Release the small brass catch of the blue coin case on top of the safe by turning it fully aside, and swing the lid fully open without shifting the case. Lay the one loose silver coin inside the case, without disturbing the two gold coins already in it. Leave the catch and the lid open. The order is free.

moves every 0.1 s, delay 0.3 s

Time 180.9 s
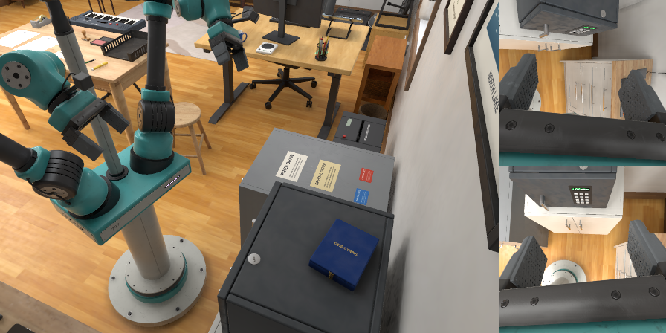C543 R430611389571567479479492403094 L490610475531564429452446430094

hold
R503502499501501500500
R507504498503503499500
R513506496505506499500
R519507494506508498500
R526509492508510498500
R531510489510512497500
R536511488511513497500
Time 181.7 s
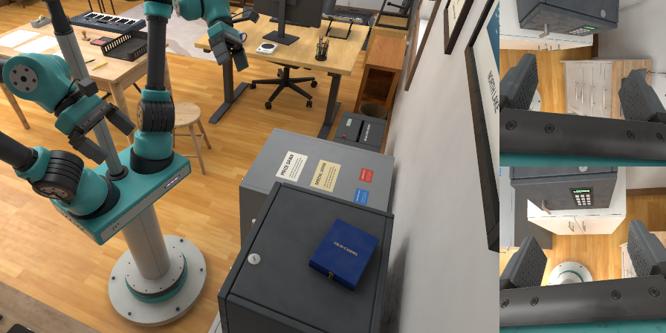C543 R434613388570568478472498404094 L490610475531564430452446430094

R537512489511514497500
R538513490511515497500
R537513490511515497500
R537514489511514497500
R537515489511514496500
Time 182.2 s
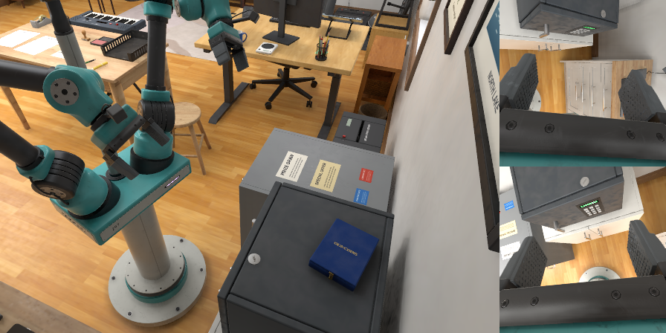C543 R452619382568569475451518415094 L490610475532564430452446430094

R538515489511514496500
R537515490511514497500
R536514490512514497500
R536513490512515496500
R536513490511515497500
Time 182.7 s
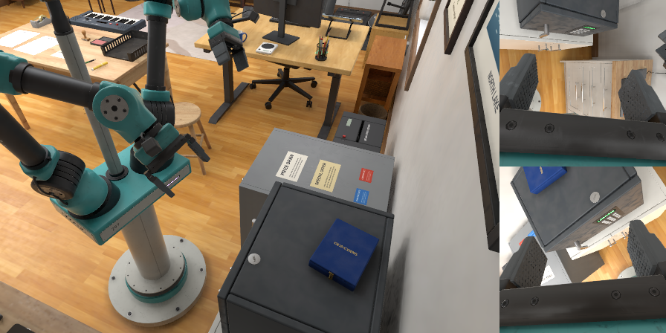C543 R472627376565571472432537437094 L490610475532564430452446430094

R535514491511514497500
R534515490511514497500
R534515489511514497500
R535516489511514497500
R535515489511514496500
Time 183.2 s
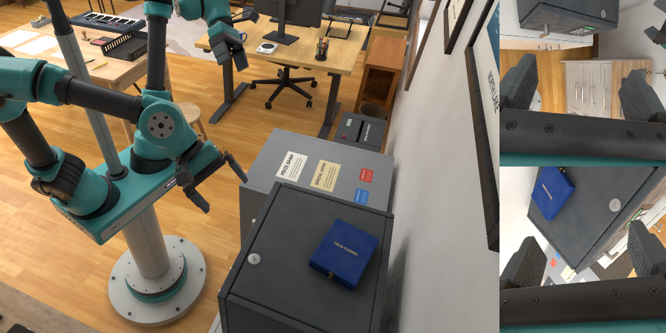C543 R492635371561574471421552467094 L490610475532564430452446430094

R536516489511514496500
R535516489511514497500
R534518489512514497500
R533519489511514497500
R533520489511514497500
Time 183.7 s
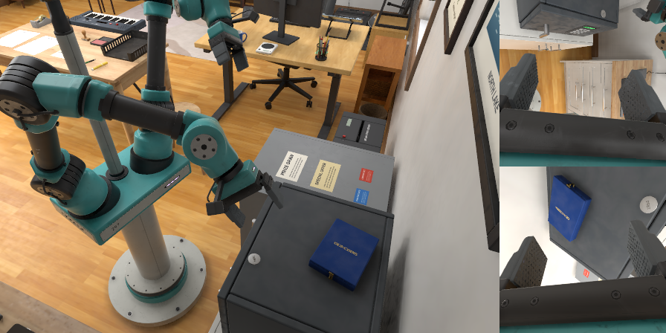C543 R511643365558577472420560501094 L490610475532564430452446430094

R534520490511515497500
R533519490511514497500
R532520490509512497500
R526518490506508498500
R520518492
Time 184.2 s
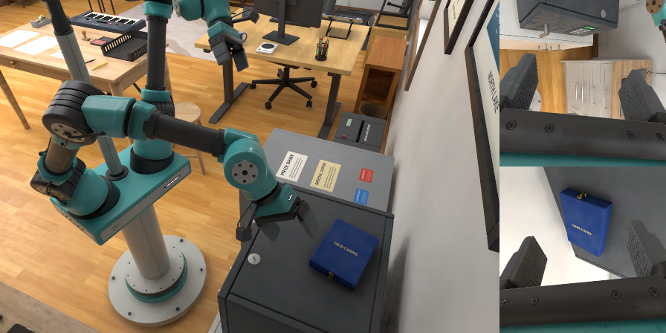C543 R529654359554580474428560535094 L490610475532564430452446430094

R511512494
R504506497500500499500
hold
R500500500
R500500500500500500460
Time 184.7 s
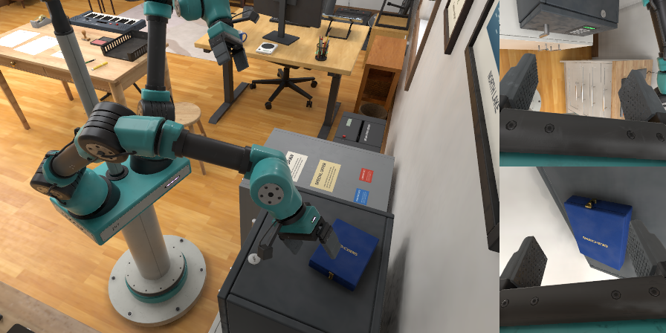C543 R540662356553581475433558546094 L490610475531564430452446430094

R502501498500500500460
R504503496500500500460
R507506494500500500460
R508507492500500500460
R509509491500500500460
R510511492500500500460
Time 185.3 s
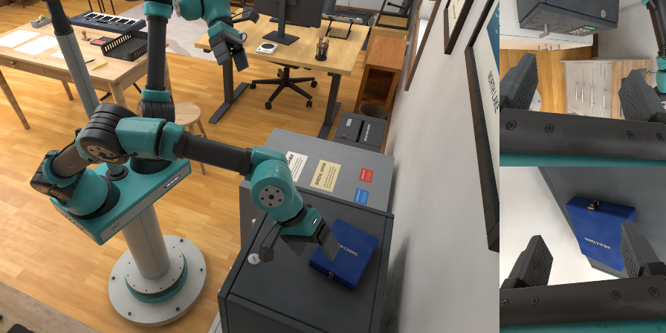C543 R541663354554580475434559547074 L490610475531564429452446430094

R510512492499500500463
R509513492
R507514493500500500500
R505515495
R504515497
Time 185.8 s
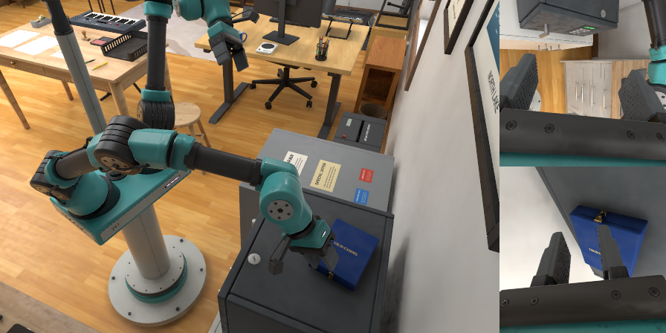C543 R546668350554580475434559546029 L490610475531564430452446430094

R503515498
R502512499
R502509500
R502507501
hold
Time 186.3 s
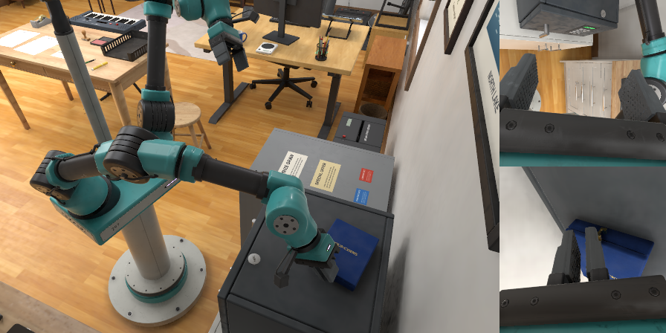C543 R549676348554580475434559546010 L490610475531564430452446430094

hold
hold
R501501500
R503501499500500501500
R504501498
R505501497
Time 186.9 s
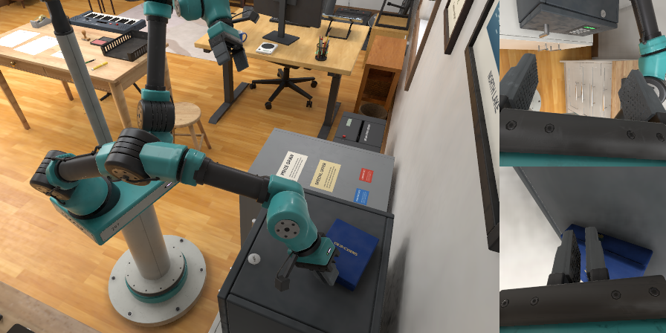C543 R549679348554580475434559546010 L490610475531564429452446430094

R506501496
R506502496
R505503497
R504504497
R504505497
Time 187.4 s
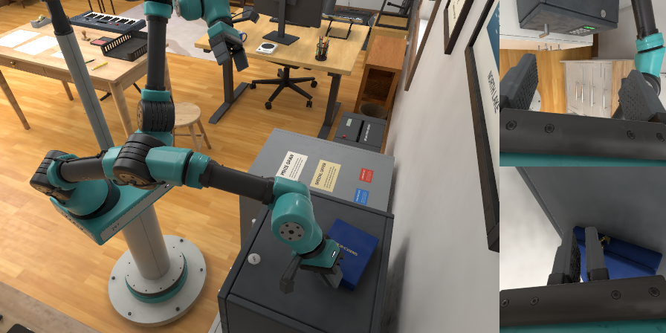C543 R551679347553581475433558546010 L490610475531564430452446430094

R503504497
R503503498
R502503499
hold
R500500500
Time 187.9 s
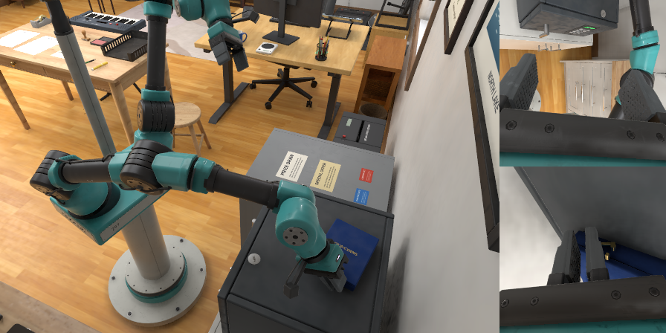C543 R554681345553581475433558546010 L490610475531564430452446430094

R499496500
R498491501
R497490502501498498500
R495494503503497497500
R493498504506495496500
R492500507508494495500
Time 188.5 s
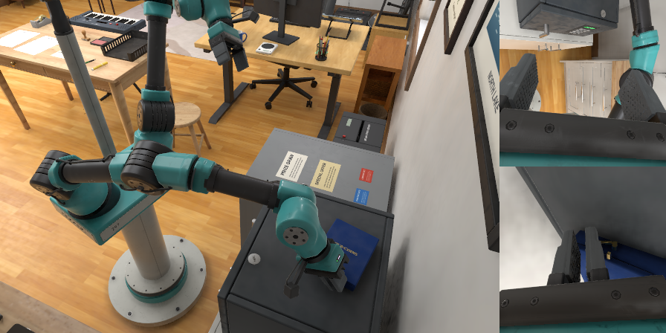C543 R554681345553581475433558546010 L490610475531564429452446430094

R492501506508493495500
R492501505507493495500
R495502503505495496500
R497502502503497498500
hold
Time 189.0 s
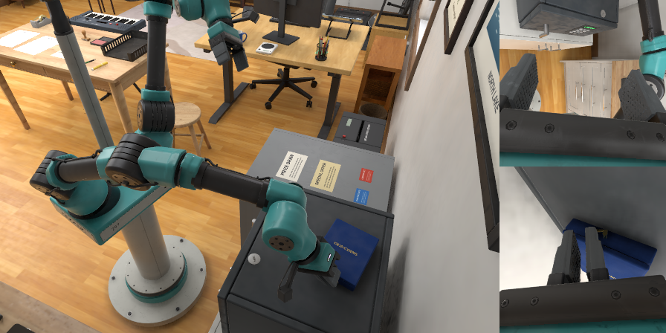C543 R550679347560579487434559547010 L490610475531564429452446430094

hold
hold
R500503500
R500507499501500500500
R500509499
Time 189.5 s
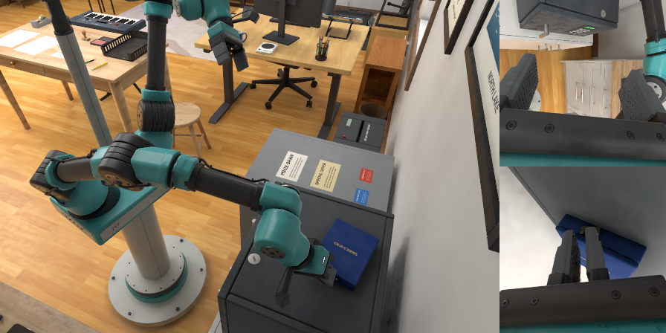C543 R549679348564576496433559546010 L490610475531564429452446430094

R500508499
R501506500
R502505500
hold
hold
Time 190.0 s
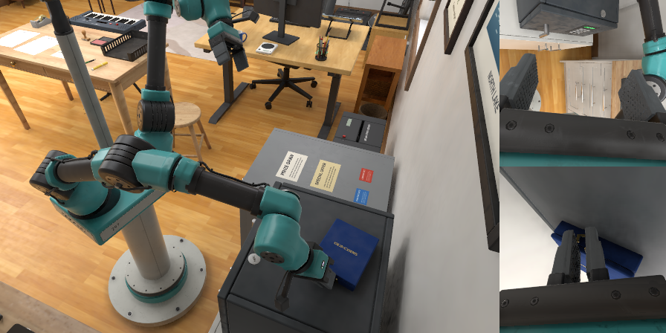C543 R549683348564576496433558547010 L490610475531564429452446430094

R500500499500500500497
hold
R500500500500500500497
hold
hold
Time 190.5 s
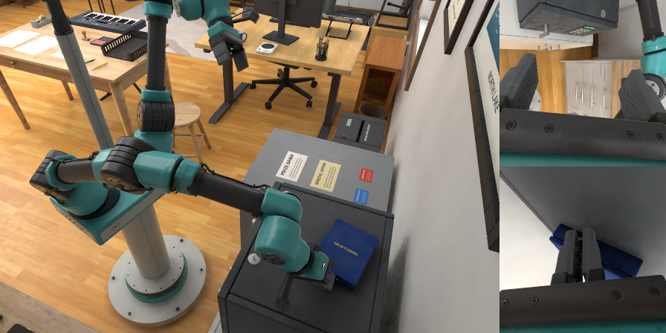C543 R549684348564576496433558546005 L490610475531564429452446430094

R500500500500500500509
hold
hold
hold
hold
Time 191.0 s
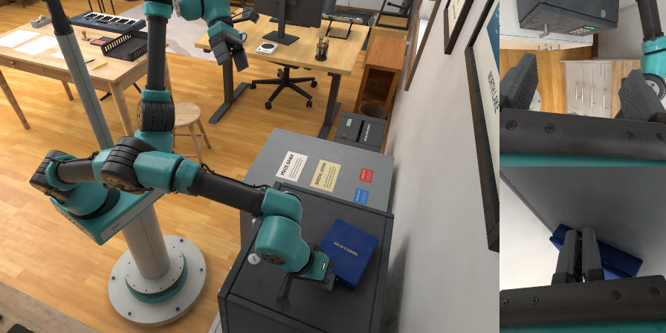C543 R549684348564576496433558546005 L490610475531564429452446430094

R500499500499500500500
R500497500498500500500
R500496500498500500500
R500496500498500500500
R500495500496500500500
R500493500494500500500
R500490500492500500500
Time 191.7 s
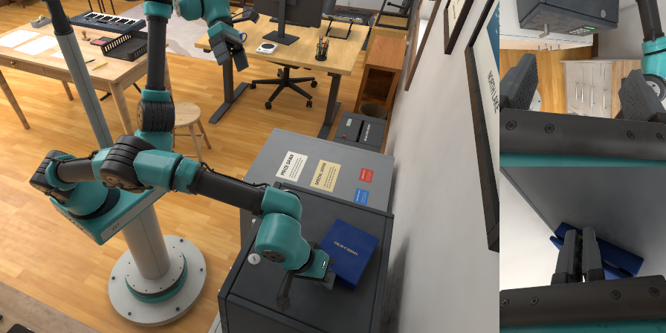C543 R549683348564576495433559545005 L490610475531564429452446430094

R500486501490499500500
R501483502487499501500
R503481503485499501500
R505478504484498501500
R506476505482497501500
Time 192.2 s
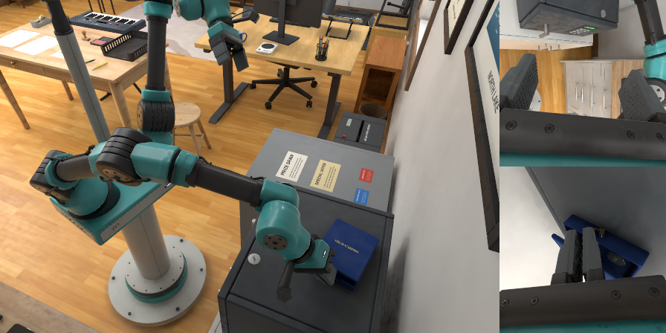C543 R549677348564575484433565535005 L490610475531564429452446430094

R507476507482497501500
R507476507482496501500
R507477508482496501500
R507477510482495502500
R508478511483494502500
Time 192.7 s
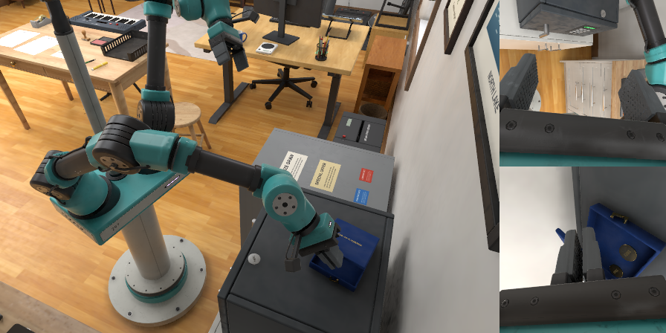C543 R552665351564568464430571510005 L490610475531564430452446430094

R508480510483494502500
R509481512483494502500
R511481515483493503500
R511483516483493504500
R511485515483492504500
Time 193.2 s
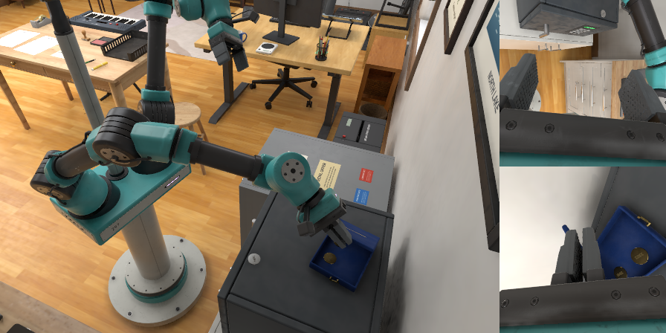C543 R556653356566556449428566479005 L490610475531564430452446430094

R512486516484492504500
R513487518484492504500
R514488519484491505500
R514489518485491505500
R515491519486491505500
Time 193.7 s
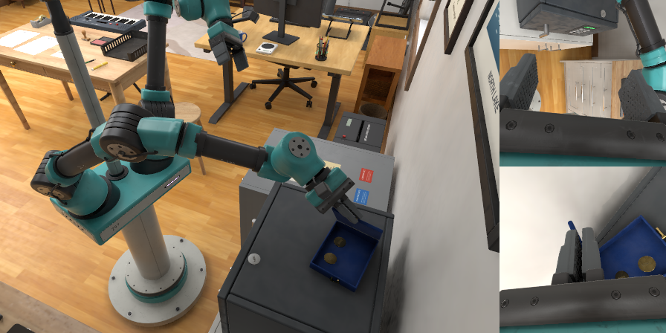C543 R561645364569545444428552453004 L490610475531564430452446430094

R514493520486490506500
R514494519486490507500
R514495519486491507500
R516497520486490508500
R516498520486490508500
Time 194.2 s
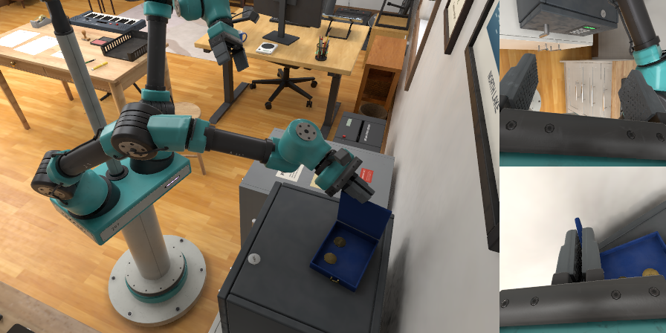C543 R569639376576536445436525428004 L490610475531564430452446430094

R515501520487490508497
R514500520488490509500
R513501520489491509500
R513503518489492508509
R511502514490492505500
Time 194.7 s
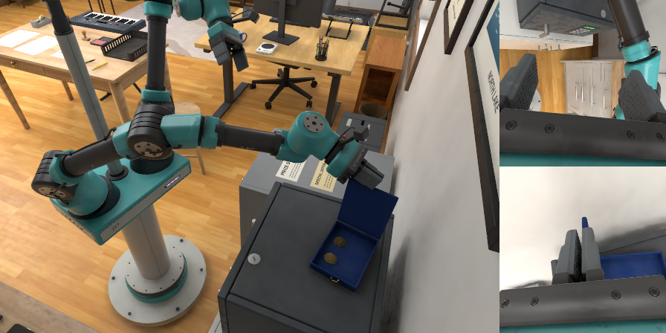C543 R577638386580534450447498415004 L490610475531564430452446430094

R509502513492492503500
R506501509493494502500
R505501509494496502500
R503501506496497501500
R503502505497497501514
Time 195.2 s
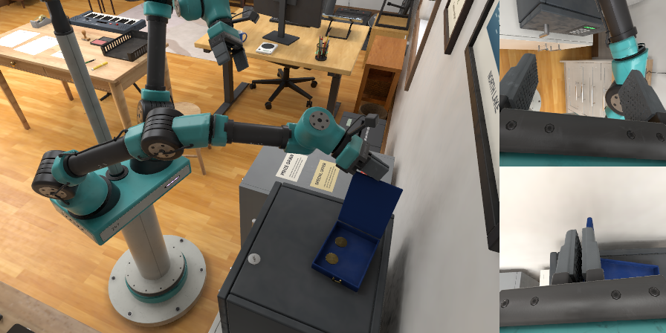C543 R583640395583535456464474410004 L490610475531564430452446430094

R501501501499498500505
R500501501500499500500
R497496500500500500497
R496494502
R495492502500500500497
